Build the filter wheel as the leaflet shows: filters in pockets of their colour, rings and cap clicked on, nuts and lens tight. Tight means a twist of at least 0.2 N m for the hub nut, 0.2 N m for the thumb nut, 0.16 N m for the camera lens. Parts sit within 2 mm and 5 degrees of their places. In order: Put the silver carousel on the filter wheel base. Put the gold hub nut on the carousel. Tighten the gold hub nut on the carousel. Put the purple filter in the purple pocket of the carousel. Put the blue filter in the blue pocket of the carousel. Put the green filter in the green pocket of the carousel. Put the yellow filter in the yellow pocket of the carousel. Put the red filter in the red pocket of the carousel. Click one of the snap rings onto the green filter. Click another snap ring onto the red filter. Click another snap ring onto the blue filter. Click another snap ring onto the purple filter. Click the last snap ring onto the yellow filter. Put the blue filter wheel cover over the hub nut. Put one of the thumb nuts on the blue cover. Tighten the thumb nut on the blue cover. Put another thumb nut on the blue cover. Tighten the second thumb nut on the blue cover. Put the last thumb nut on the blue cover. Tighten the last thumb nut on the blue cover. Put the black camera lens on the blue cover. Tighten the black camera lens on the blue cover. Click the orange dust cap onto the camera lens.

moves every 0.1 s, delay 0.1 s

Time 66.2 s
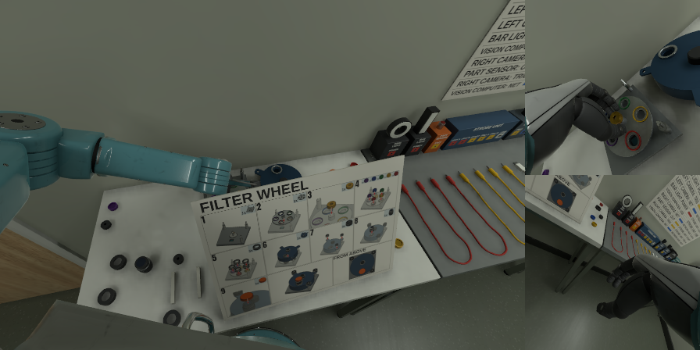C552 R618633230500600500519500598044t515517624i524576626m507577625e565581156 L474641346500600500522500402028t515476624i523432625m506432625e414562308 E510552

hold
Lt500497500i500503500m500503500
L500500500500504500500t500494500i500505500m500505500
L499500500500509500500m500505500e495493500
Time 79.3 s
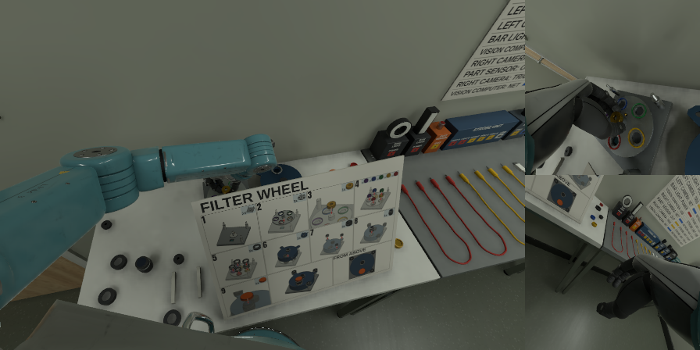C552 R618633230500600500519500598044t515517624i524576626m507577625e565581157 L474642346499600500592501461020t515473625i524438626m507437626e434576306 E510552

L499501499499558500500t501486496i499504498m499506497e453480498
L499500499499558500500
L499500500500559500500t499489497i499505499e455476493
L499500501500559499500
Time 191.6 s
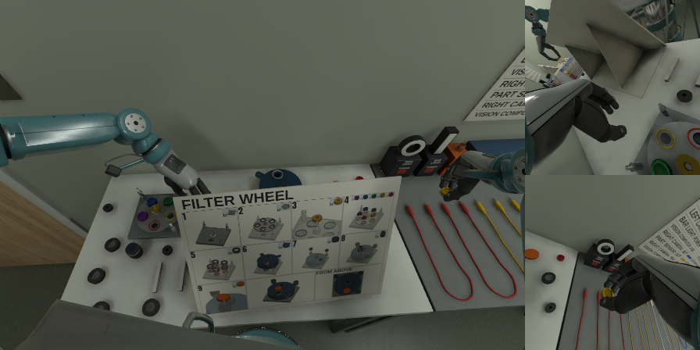C552 R603607322499600500545500589017t515529625i524560625m506561626e598599240 L453633334500600500407500536034t515478624i524428625m506428625e391554297 E510552

R503495504
hold
hold
hold
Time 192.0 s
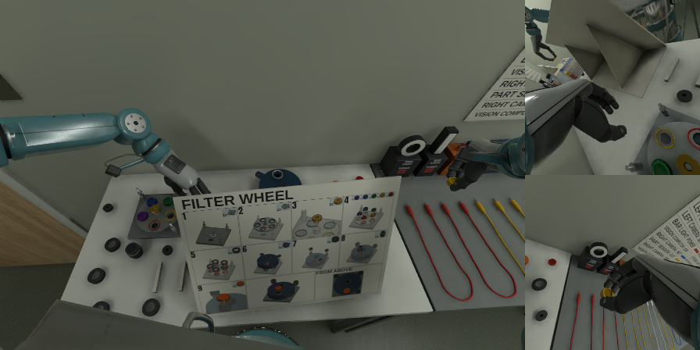C552 R605604325500600500547500588017t515529625i524560625m506561626e598597244 L453633334500600500407500536034t515478624i524428625m506428625e391554297 E510552

B500503502
B498510507
B496519514
B494529521
R498499500 B492537527
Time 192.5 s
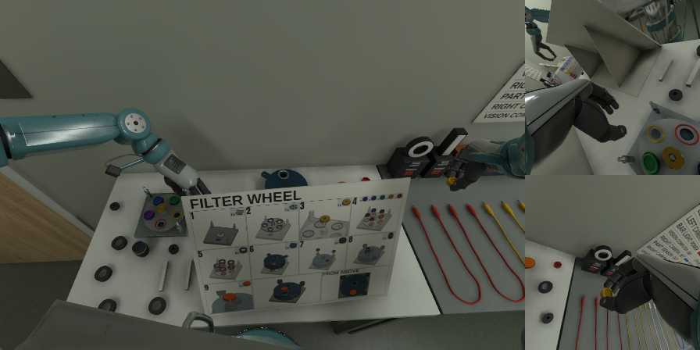C552 R605605325500600500547500588017t515529625i524560625m506561626e598597244 L453633333500600500407500536034t515478624i524428625m506428625e390554297 E510552

B490545532
B488551537
B487556541
B486560544
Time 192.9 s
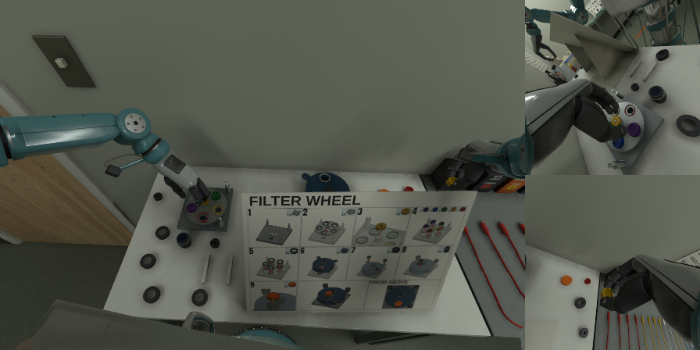C552 R605605325500600500547500588017t515529625i524560625m506561626e598597244 L453633333500600500407500536034t515478624i524428625m506428625e391554297 E510552

B485563545
B485565546
B485565547
B485563546
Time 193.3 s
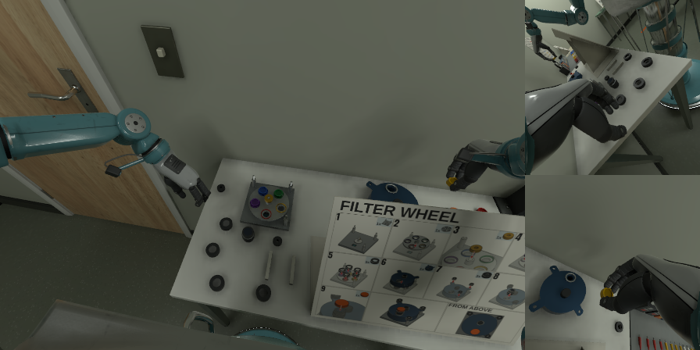C552 R605604325500600500547500588017t515529625i524560625m506561626e598597244 L453633334500600500407500536034t515478624i524428625m506428625e391554297 E510552

B486559544
B487555540
B488550536
B490544532
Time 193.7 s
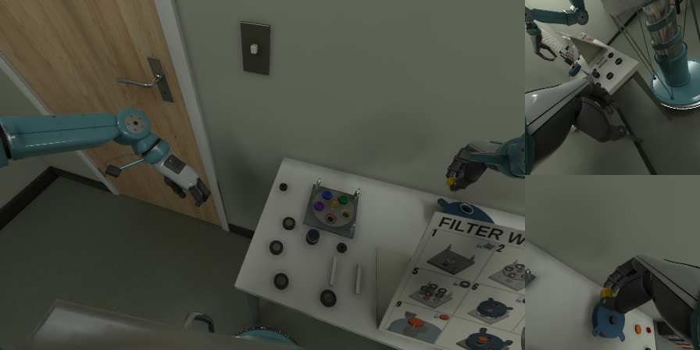C552 R605604325500600500547500588017t515529625i524560625m506561626e599597244 L453633334500600500407500536034t515478624i524428625m506428625e391554297 E510552

B492536526
Rt500516495 B494527520
B497518514
B499509507
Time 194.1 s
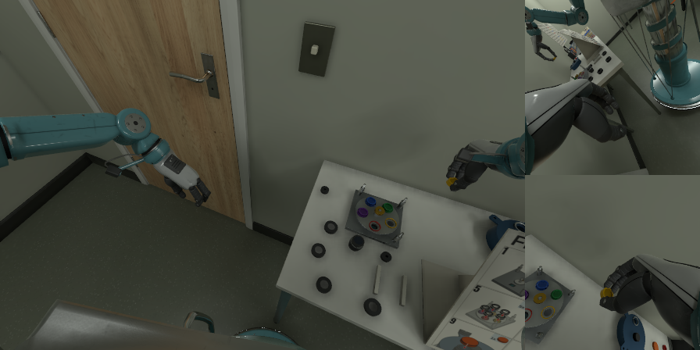C552 R605604325501600500547500588017t515529625i524560625m506561626e599597244 L453633334501600500407500536034t515478624i524428625m506428625e392554297 E510552

hold
hold
hold
hold
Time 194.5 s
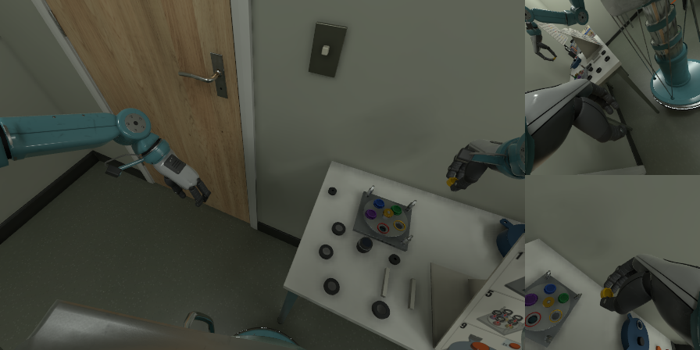C552 R605604325500600500547500588017t514529625i524560625m506561626e598597244 L453633334500600500407500536034t515478624i524428625m506428625e391554297 E510552

R499501499
R497509492500503500500
R493520485500506500500
R488533481500510500500
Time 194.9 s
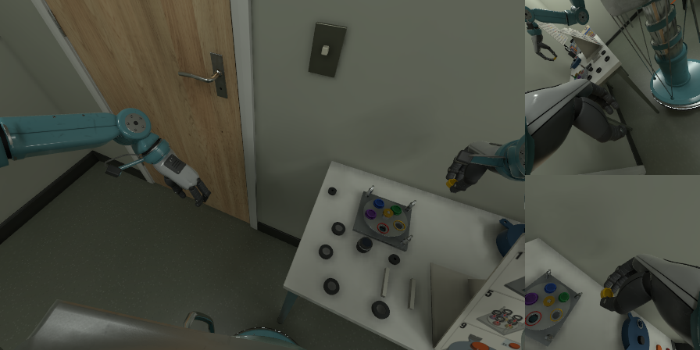C552 R605606323500600500549500587017t514529625i524560625m506561626e598598242 L453633334500600500407500536034t515478624i524428625m506428625e391554297 E510552

R485544481500513500500
R482551491500515500500
R480552503500516500500
R481547508500513500500
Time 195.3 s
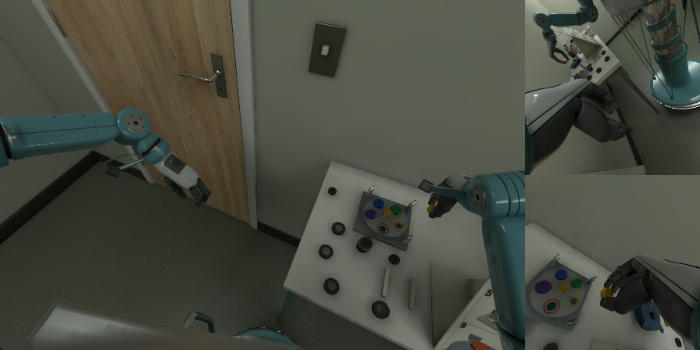C552 R599623317500600500563500577017t514529625i524560625m506561626e589606232 L453633334500600500407500536034t515478624i524428625m506428625e391554297 E510552

R484538507500510500500
R491527504
R497517502
R500508500
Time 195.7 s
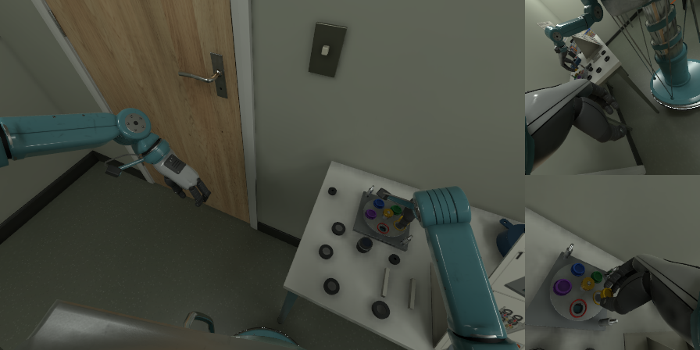C552 R592640320500600500574500567017t514529625i524560625m506561626e579609232 L453633334500600500407500536034t515478624i524428625m506428625e391554297 E510552

Rt502515496i499492497
R500500500
hold
hold
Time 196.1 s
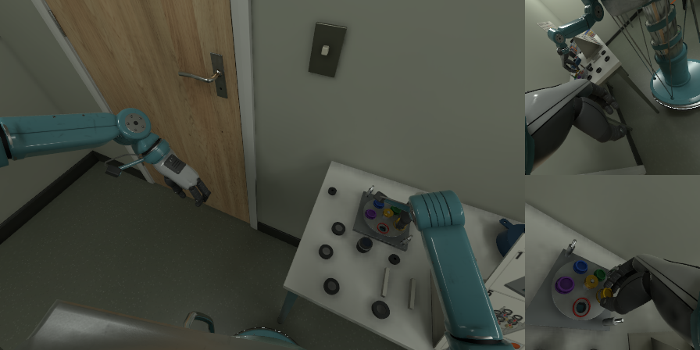C552 R592642320500600500574500567017t514528625i524559625m506561626e579610232 L453633334500600500407500536034t515478624i524428625m506428625e391554297 E510552

hold
hold
R501499500
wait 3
R500501500
R500503501500501499500
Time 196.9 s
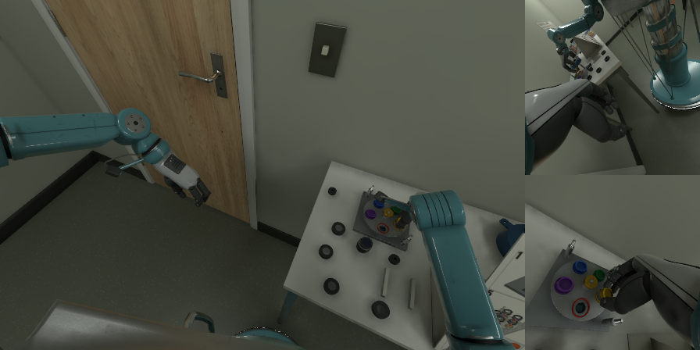C552 R592642320500600500574500567017t514528625i525559625m506561625e579610232 L453633334500600500407500536034t515478624i524428625m506428625e391554297 E510552

R500505501
R500505500
R500505500
R500505500
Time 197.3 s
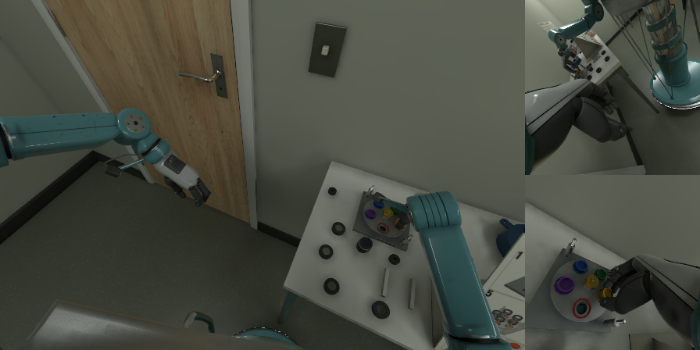C552 R593643320501600500575500566017t514528625i525559625m506561625e579610232 L453633334500600500407500536034t515478624i524428625m506428625e391554297 E510552

R500504500
R500504500
hold
hold
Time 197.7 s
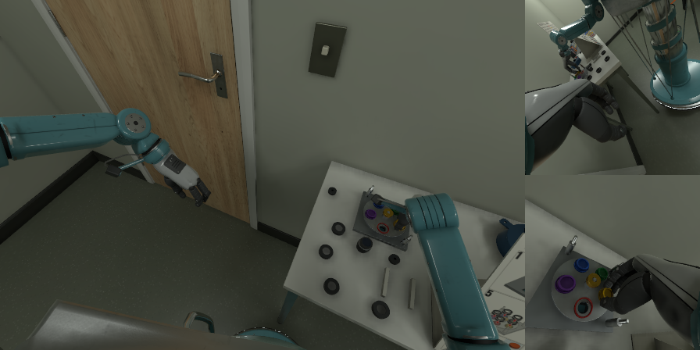C552 R593645320501600500575499566017t515528625i524559625m506560625e578610231 L453633334500600500407500536034t515478624i524428625m506428625e391554297 E510552

R500500500500500500500
hold
hold
hold
